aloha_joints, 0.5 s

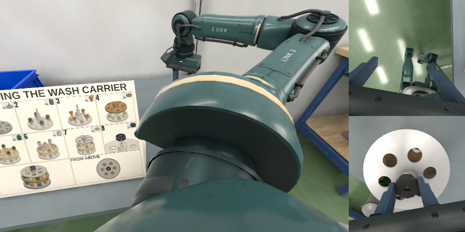R joints 70 126 -70 112 -79 89 -93, 184 -575 169, 0 -1 -100, 99 -15 1, 41. L joints 157 43 -121 99 138 -103 48, 353 221 407, 0 0 -100, 0 -100 0, 110. Torso joints 321. Base. Head -72 42. Camera 55 -80 476, 23 -71 -67, -95 -31 0
[2.748, 0.749, -2.115, 1.732, 2.407, -1.800, 0.845, 1.00, 1.228, 2.203, -1.230, 1.959, -1.374, 1.545, -1.630, 0.37, 0.321, 0.000, 0.000, 0.000, -1.257, 0.733]

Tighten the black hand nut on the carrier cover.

[2.748, 0.748, -2.114, 1.730, 2.408, -1.801, 0.844, 1.00, 1.145, 2.220, -1.203, 1.956, -1.338, 1.492, -0.745, 0.29, 0.321, 0.000, 0.000, 0.000, -1.255, 0.733]
